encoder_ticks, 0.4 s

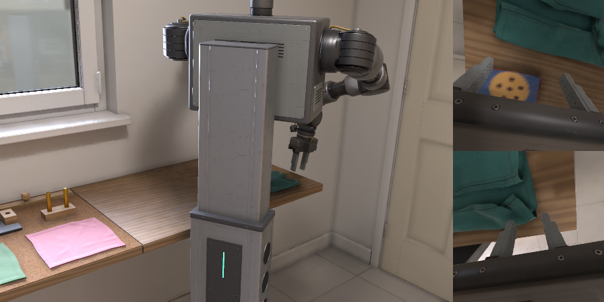R joints 73 8 -107 81 -62 -9 101, 477 -40 69, -5 13 -99, 87 -49 -11, 42. L joints 92 17 -127 97 -47 3 50, 484 135 131, -7 -12 -99, -88 48 0, 107. Torso joints 855. Base. Camera -1270 -434 697, 88 35 -31, 38 -93 3
2877,2139,835,2969,1338,1949,3200,42,3096,2241,598,3154,1512,2082,2619,107,855,0,0,2048

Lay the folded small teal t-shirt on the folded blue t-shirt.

2878,2127,835,2958,1336,1952,3191,42,3096,2246,597,3158,1513,2080,2616,107,855,0,0,2043
